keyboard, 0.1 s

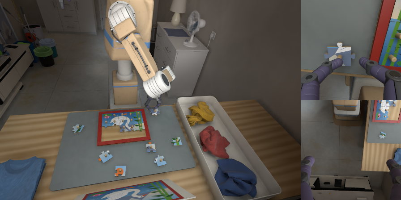R -389 189 858, 0 100 0, 19 0 -98, 126, tips 0 -74 146, 0 74 147. L 88 730 716, 0 100 0, -94 0 -34, 28, tips 0 23 146, 0 -22 146. Base. Camera 805, 7 68 73, 100 -10 0

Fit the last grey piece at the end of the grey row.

L> d5 w4 e4
